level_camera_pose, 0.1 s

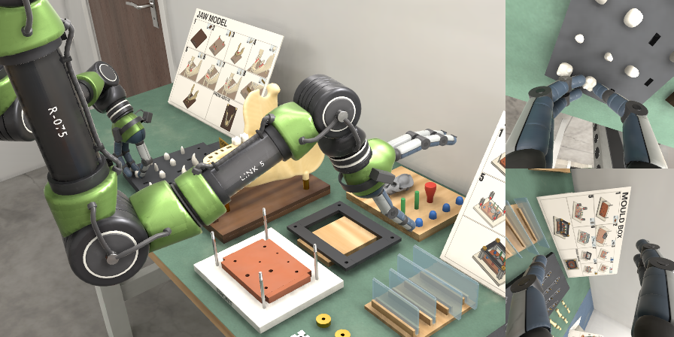R 216 548 883, 81 48 34, 41 -87 27, 126, tips 0 -75 146, 12 74 147, -12 74 147. L -360 771 1399, 0 100 0, 81 0 -59, 12, tips 0 13 145, 12 -14 145, -12 -18 146. Base. Camera 809, -5 49 87, 100 10 0
R554637471581548534541413527126t500500500i500500500m500500500 L410693600500600500581500441012t500500500i500500500m500500500 B500500500

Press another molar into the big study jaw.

L410693600500600500581500441000t500494498i500506498
